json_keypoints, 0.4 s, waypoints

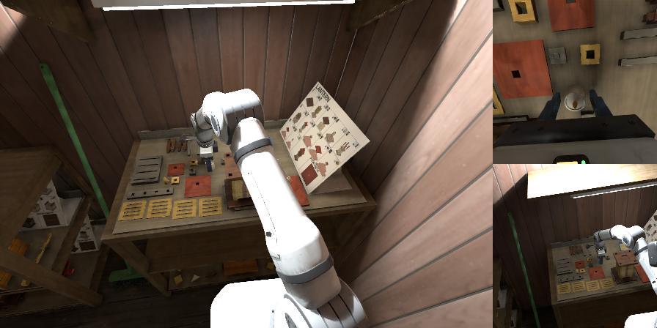R 669 240 39, 0 0 -100, 100 4 0, 56. Head -6 46. Camera 4 143 722, 69 -7 -72, -10 -100 0
{"arm": {"points": [668.7, 240.5, 158.8, 631.1, 239.0, 38.7, 706.9, 241.9, 38.9]}, "head": [-0.097, 0.809]}

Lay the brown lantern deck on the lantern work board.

{"arm": {"points": [637.2, 209.6, 309.0, 600.0, 208.3, 188.8, 675.7, 211.2, 189.2]}, "head": [-0.097, 0.808]}
